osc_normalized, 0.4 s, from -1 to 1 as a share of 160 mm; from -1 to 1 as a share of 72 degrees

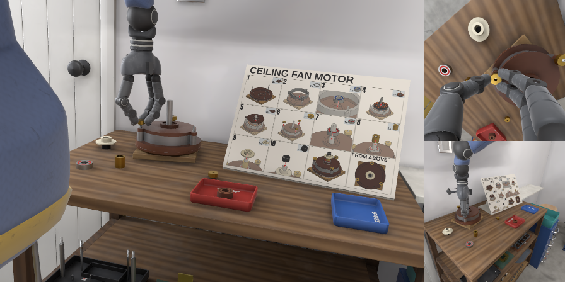R 792 54 111, 0 0 -100, 83 -56 0, 11, tips 0 -18 176, 15 16 177, -15 16 178. Base. Camera -189 -428 350, 93 26 -26, 29 -96 7

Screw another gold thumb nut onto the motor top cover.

[0.002, 0.003, -0.040, 0.000, 0.000, 0.000, 1.00, 0.000, 0.000, 0.000, 0.000, 0.000, 0.000, 0.000, 0.000, 0.000, 0.000, 0.000, 0.000]
